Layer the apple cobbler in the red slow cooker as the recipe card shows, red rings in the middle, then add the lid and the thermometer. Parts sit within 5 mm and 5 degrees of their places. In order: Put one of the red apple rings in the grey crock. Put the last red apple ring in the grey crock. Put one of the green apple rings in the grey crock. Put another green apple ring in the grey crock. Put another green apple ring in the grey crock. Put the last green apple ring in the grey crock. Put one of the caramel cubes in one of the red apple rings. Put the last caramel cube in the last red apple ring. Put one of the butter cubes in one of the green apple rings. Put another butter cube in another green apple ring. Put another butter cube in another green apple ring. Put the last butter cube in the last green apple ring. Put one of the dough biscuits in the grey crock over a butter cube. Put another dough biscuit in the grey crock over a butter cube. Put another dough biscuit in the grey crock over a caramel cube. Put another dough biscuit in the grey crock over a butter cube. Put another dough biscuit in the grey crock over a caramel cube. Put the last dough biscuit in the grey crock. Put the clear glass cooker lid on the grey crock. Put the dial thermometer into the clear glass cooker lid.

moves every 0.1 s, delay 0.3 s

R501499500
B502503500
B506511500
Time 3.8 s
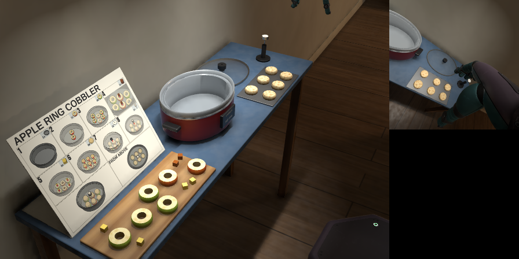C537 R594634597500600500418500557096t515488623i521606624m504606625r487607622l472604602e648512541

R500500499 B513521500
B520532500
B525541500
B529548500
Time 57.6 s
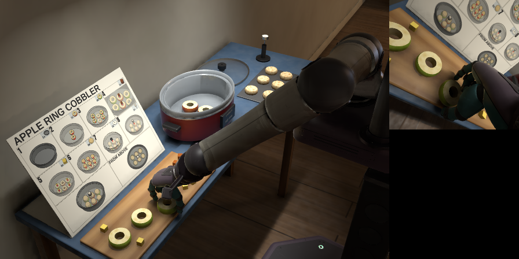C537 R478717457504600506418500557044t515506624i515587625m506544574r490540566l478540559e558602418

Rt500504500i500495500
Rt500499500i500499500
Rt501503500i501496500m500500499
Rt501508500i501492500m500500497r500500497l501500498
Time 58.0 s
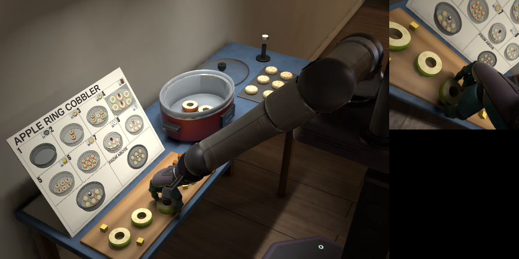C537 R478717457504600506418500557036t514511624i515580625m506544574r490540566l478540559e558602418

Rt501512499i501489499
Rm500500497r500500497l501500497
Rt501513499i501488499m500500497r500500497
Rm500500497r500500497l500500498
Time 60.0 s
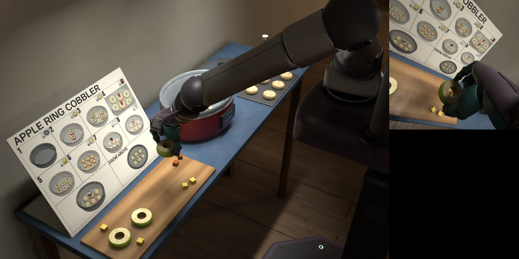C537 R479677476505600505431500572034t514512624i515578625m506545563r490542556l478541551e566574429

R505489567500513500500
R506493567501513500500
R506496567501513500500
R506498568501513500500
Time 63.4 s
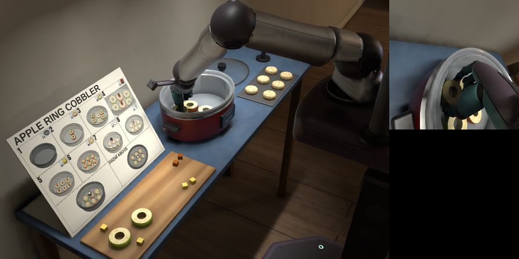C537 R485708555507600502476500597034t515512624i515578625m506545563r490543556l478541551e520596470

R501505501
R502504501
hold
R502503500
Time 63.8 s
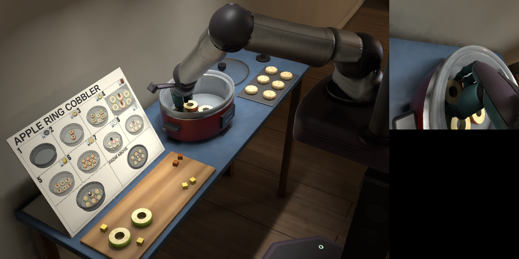C537 R484710555507600502476500597034t515512624i515578625m506545563r490543556l478541551e519598471

R501503500
hold
R501499500
hold
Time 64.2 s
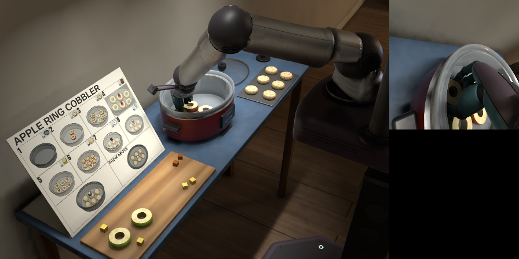C537 R484711555507600502476500597034t515512624i515578625m506545563r490543556l478541551e519598471

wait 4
Rt500506500i500494500
Rt500501500i500499500
Rt500498500i500502500
Rt500496500i500504500
Rt500493500i500508500m500499503r500499502l500499501
R502499500t500495500m500499506r500500504l501497503
Rt500498500m500500506r500499504l501498505
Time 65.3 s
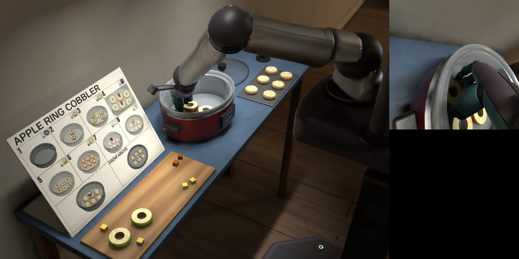C537 R484711555507600502476500597038t515510624i515581625m506545563r490543556l478541551e519598471

Rt500501500i500501500m500500506r500497504
Rm500500505r500498504
Rm500500504r500499505l500501503
Rr500501503l500500504
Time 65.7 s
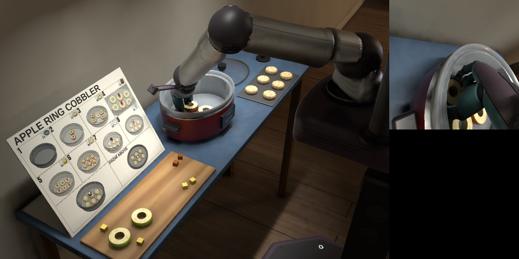C537 R485711555507600502476500597045t515505625i515588625m506544570r490541561l479539555e519598471

Rr500500502l500500502
Rm500500501r500500501l500500501
hold
hold
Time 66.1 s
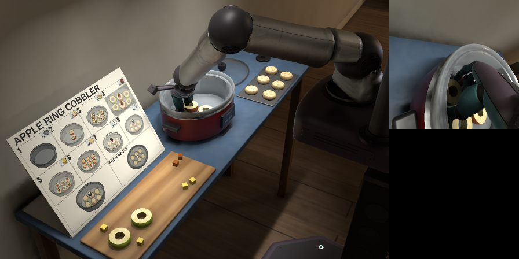C537 R485711555507600502476500597044t515506625i515588625m506544574r490540566l478539559e519598471

R501488500l501500501
R501476499
R500461497
R500452495500499500500
R499445492500498499500
R499441489500497499500
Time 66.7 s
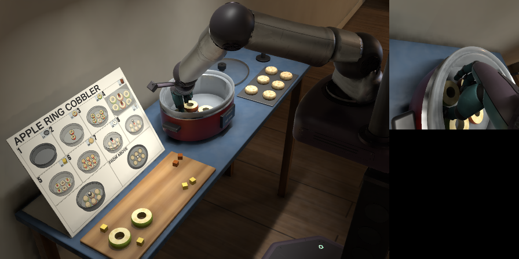C537 R485705555507600502476500597044t515506625i515588625m506544574r490540566l479539560e521594470

R498441482500496498500
R497443475500495498500
R495452463501494497500
R492462451501493497500
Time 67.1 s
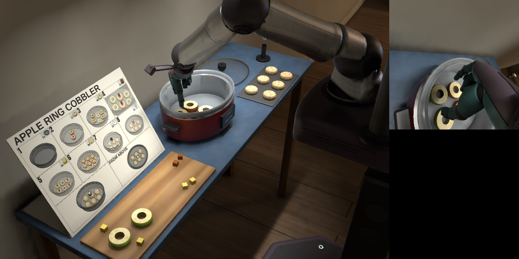C537 R484688552507600502473500596044t515506625i515588625m506544574r490540566l479539560e528582466

R489474442501492496500
R488483438501491496500
R488491437501491496500
R488495436502491496500
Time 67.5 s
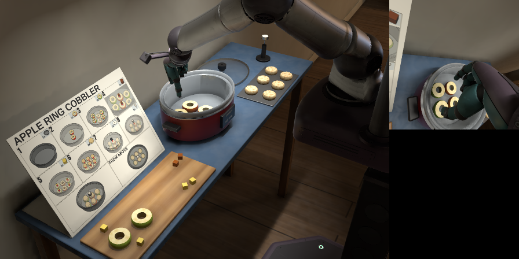C537 R481675538510599504466500594044t515506625i515588625m506544574r490540566l479539560e538575455

R487497436502491496500
R487498435502491496500
R487500435501492497500
R488501434501492497500
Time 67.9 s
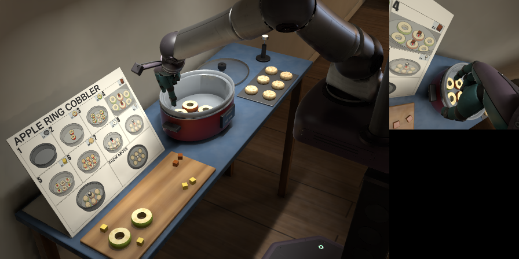C537 R477672519514599507457500590044t515506625i515588625m506544574r490540566l479539560e545576444

R489503435502492497500
R490504436502491497500
R490506437502491497500e513518477
R489508438502491497500e510519479
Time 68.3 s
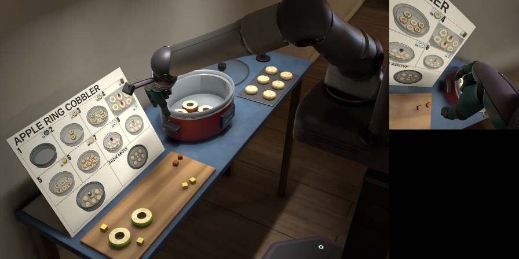C537 R473673499517598510449500586044t515506625i515588625m506544574r490540566l479539560e550579436

R488510437502492497500e507522480
R487512436502492497500e505523482
R488515437501492497500e503524484
R489519439501492498500
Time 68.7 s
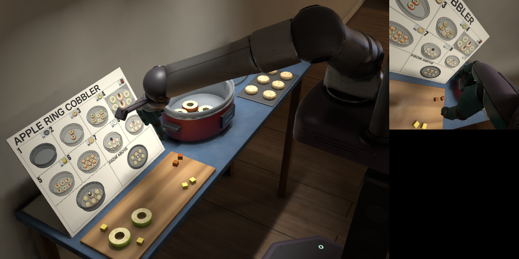C537 R469675479519597514441499581044t515506625i515588625m506544574r490540566l479539560e554585429

R490528444501492498500
R491537449501493499500
R493546456500494499500
R494551463500495500500
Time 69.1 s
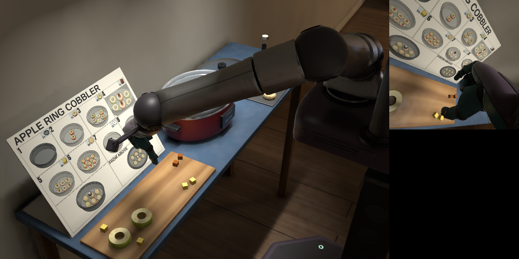C537 R465681460520596518435500576044t515506625i515588625m506544574r490540566l479539560e555593424

R496551474499496500500
R498549483
R499543491
R500536496
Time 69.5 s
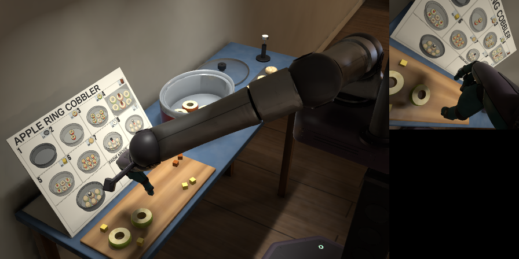C537 R462696447520596520430500572044t515506625i515588625m506544574r490540566l479539560e553605421

R501523498500499501500
R501512500
hold
hold
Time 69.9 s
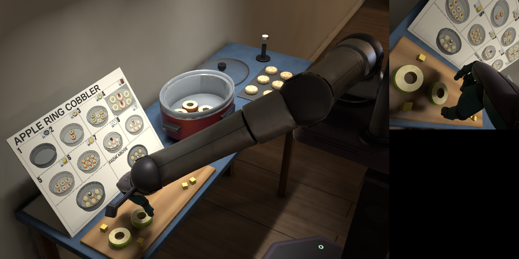C537 R462708445520596520429500571044t515506625i515588625m506544574r490540566l479539560e550613420

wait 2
R502502500
R502505500
R502510499
R501513499
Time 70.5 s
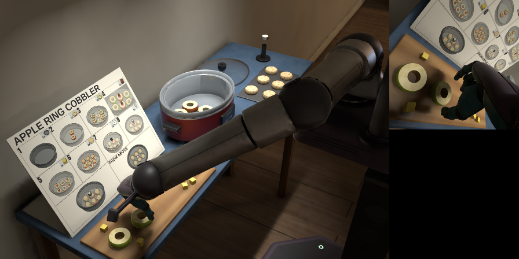C537 R462709445519596520429500570044t515506625i515588625m506544574r490540566l479539560e550614420

R501516499
R501517500
R501514501
R501510501
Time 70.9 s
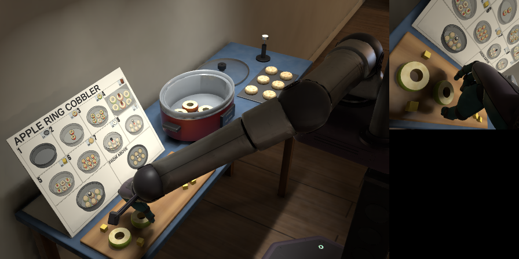C537 R462712444519596520429500570044t515506625i515588625m506544574r490540566l479539560e550616420

hold
hold
hold
hold
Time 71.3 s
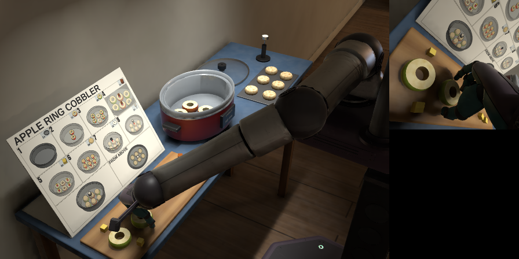C537 R462717444519596520429500570044t515506625i515588625m506544574r490540566l479539560e549619420

Rt500504500i500495500
hold
Ri500495500
Rt500503500i500495500
Rt500503500i500495500
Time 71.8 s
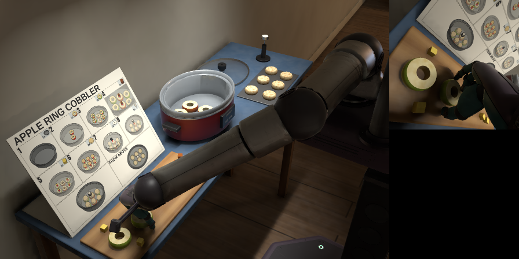C537 R462717444519596520429500570041t515508625i515585625m506544574r490540566l479539560e549619420

Rt500503500i500495500
Rt500502500i500497500
Rt501507500i501493500m500500498r500500498l500500498
Rt501511499i502489499m500500497r500500497
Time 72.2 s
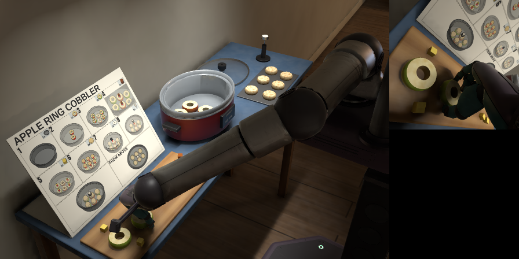C537 R462717444519596520429500570037t515511625i515580625m506544574r490540566l479539560e549619420

Ri501489499m500500497l501500497
Rt500513499i501488499m500500497r500500497
Rm500500497r500500497l501500498
Rm500500497l500500498
Ri501488498m500500497r500500497l500500498
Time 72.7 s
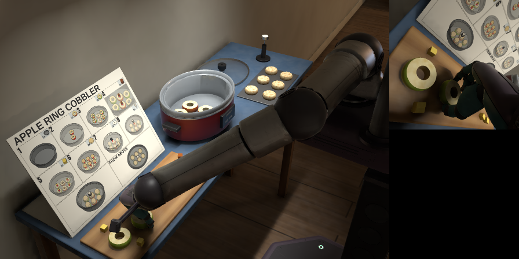C537 R462717444519596520429500570035t515512624i515579626m506544571r490540563l479539557e549619420

hold
Rm500500497r500501497l500501498
hold
R501498501m500500497r500501498l500501498
R500489501
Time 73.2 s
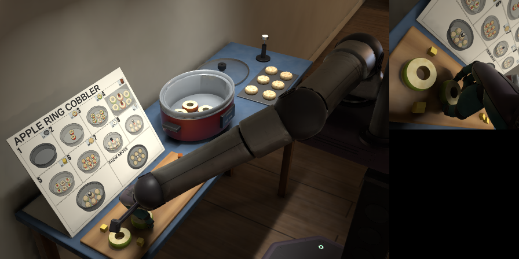C537 R462717444519596520429500570034t515512625i515579625m506544566r490540559l479540554e549619420

R500477502
R501463505500501500500m500501499r500501499l500501499
R503452508e508469500
R506445513500502500500e511463500
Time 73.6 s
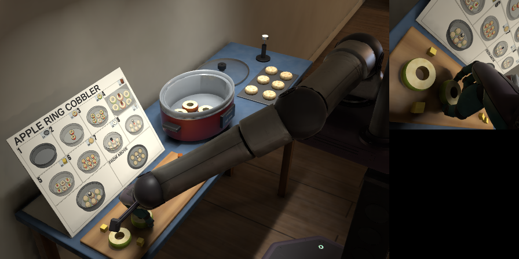C537 R462715445519596520429500570034t515512625i515579625m506544563r490541557l479541552e549618420

R509441518500502500500r499501499e513459502
R512440525500503500500e514456504
R515443531500503499500e515456506
R517449538500504499500
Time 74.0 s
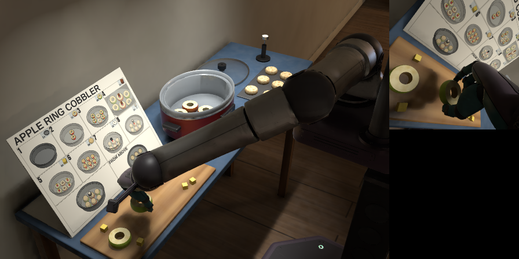C537 R463699448519596519430500571035t515512625i515579625m506545563r490542556l478542551e553606420

R519457545500504500500
R520465550500504500500
R520471554500504500500
R521477557500504500500
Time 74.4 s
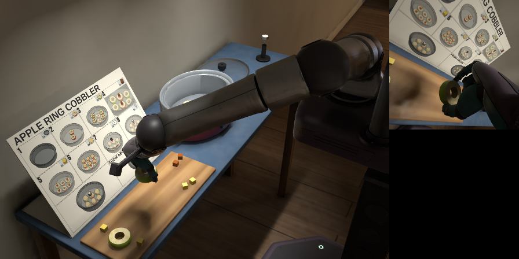C537 R467683458520596518433500574035t515512625i515579625m506545563r489543556l478542551e557593422

R522482559500504500500
R525487560500504500500
R526490561500504500500
R526493562501504500500
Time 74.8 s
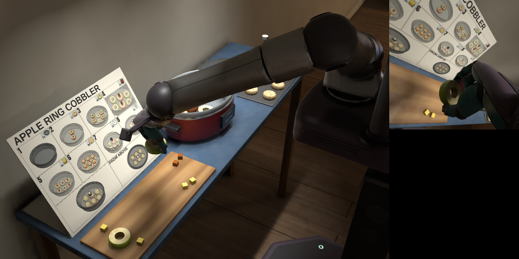C537 R473675475521596517436500577035t515512625i515579625m506545563r489543556l478542551e559583427

R527494562501504500500
R527495562501504500500
R527494562500504500500
R527495561500504500500
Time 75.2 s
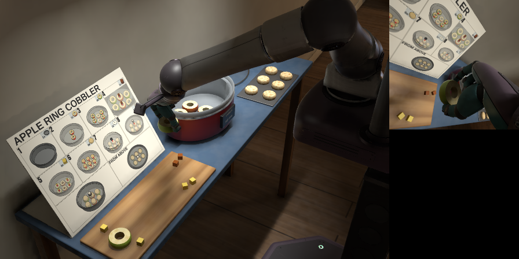C537 R481672494522596517439500579035t515512625i515579625m506545563r489543556l478542551e558576432

R526495561500503500500
R526497560500503500500
R526498561500503500500
R527499561500504500500
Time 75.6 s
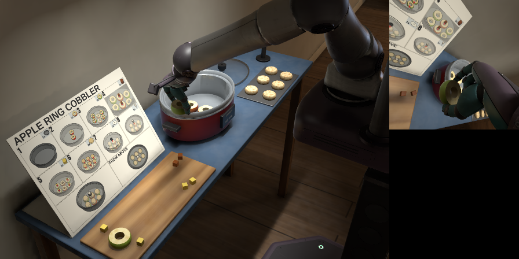C537 R489671513523596516442500582035t515512625i515579625m506545563r489543556l478542551e554571440

R527500562500504500500
R527501562501504500500
R526501562501503500500
R526503562501503500500
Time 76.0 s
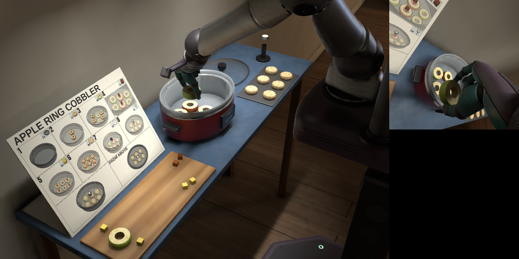C537 R497671532523596514446501584035t515512625i515579625m506545563r489543556l478542551e549567450

R524506561500503500500
R524509559500504501500
R523513556500504501500
R524520552
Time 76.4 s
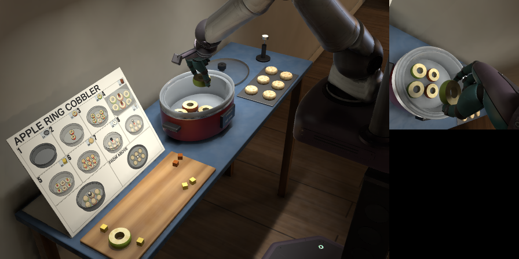C537 R505672552524596514449500586035t515512625i515578625m506545563r489543556l478542551e543564464

R523528546500503500500
R517542532
R510553518
R505558507
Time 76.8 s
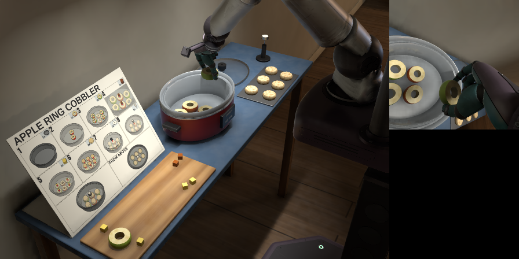C537 R511678568524596513452501588035t515512625i515578625m506545563r489543556l478542551e537565480

R504554502
R504545501
R503535501
R502522501
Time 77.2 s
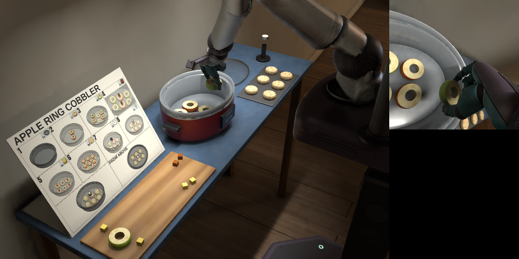C537 R513694573525596513453501588035t515512625i515578625m506545563r489543556l478542551e527577487

hold
hold
hold
hold
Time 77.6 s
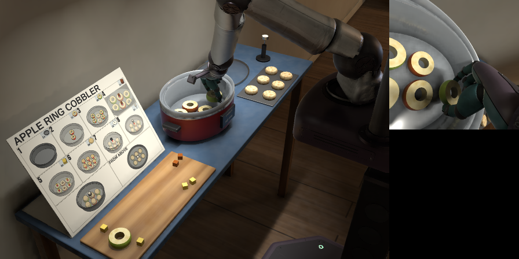C537 R514703573525596513453501588035t515512625i515578625m506545563r489543556l478542551e523584489

hold
R502502501
R502504501
R502506502
R501507502
R501508502
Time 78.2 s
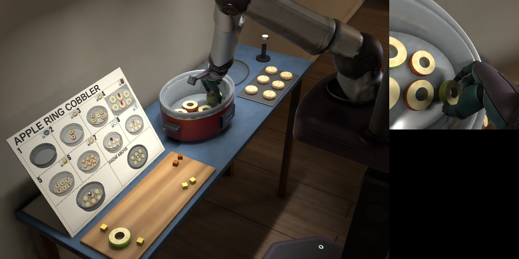C537 R514704573525596513453501588035t515512625i515578625m506545563r489543556l478542551e522584489

R501508501
R501507501
R501507501
R501507501
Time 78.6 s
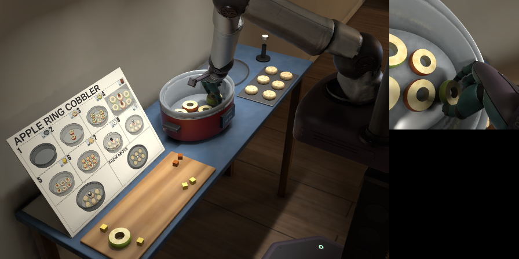C537 R514706574525596513453501588035t515512625i515578625m506545563r489543556l478542551e521587490

R501507500
R501506500
R502504500
R502503501
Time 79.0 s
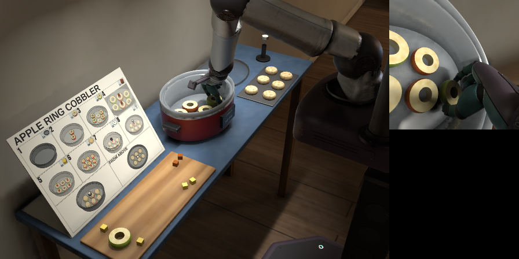C537 R514709574525596513453501588035t515512625i515578625m506545563r489543556l478542551e520589491

R502503501
R501503500
R501503500
R501499500
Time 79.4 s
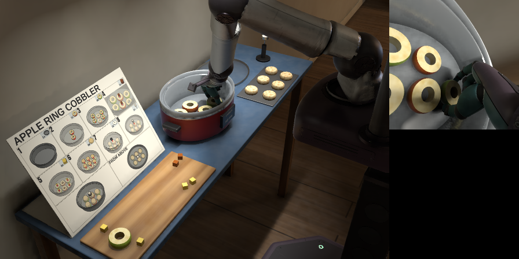C537 R514710574525596513453501588035t515512625i515578625m506545563r489543556l478542551e520590491

hold
hold
hold
hold
hold
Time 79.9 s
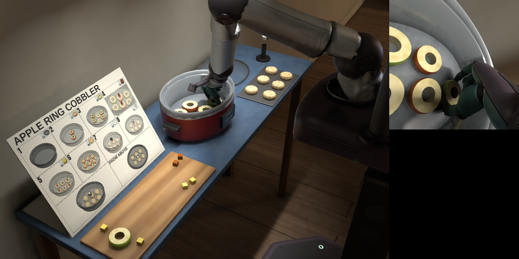C537 R514711574525596513453501588035t515512625i515578625m506545563r489543556l478542551e520590491

Rt502509499i501491499
Rt500503500i500497500
Rt500499500i500501500
Rt499497500i500503500
Rt499495500i500505500
Rt499494500i500508500m500499505r500500503l501498502
Rt500497500i500506500m500499506r500499504l501497503
